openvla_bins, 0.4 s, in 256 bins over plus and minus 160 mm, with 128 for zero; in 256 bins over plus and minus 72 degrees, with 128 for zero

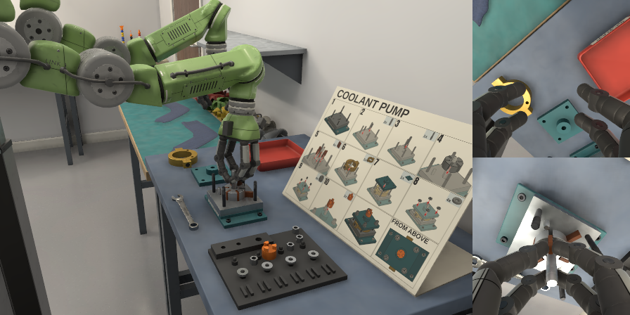R -2 45 944, -9 97 24, 78 22 -59, 1, tips 18 -9 146, 18 8 146, -18 6 145, -18 -6 146. L -54 -161 1218, 1 92 38, 95 11 -31, 55, tips 19 35 146, 18 -36 146, -18 -35 147, -18 35 146. Base. Camera 481, -1 -93 -38

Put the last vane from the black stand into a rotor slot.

128 134 130 128 128 128 0 128 128 128 128 128 128 128 128 128 128 128 128 128 128 128 128 128 128 111 128 128 128 128 128 128 128 128 128 128 128 128 128 128 128
